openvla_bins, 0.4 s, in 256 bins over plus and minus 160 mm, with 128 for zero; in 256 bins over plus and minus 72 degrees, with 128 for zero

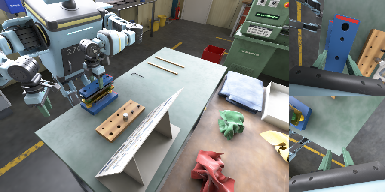R -419 63 664, -4 74 67, 18 66 -73, 32. L -260 -66 842, -4 74 67, 82 41 -41, 56. Base. Camera 660, 4 -74 -67

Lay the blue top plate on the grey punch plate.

128 128 128 128 128 128 74 128 134 133 128 128 128 106 128 128 128
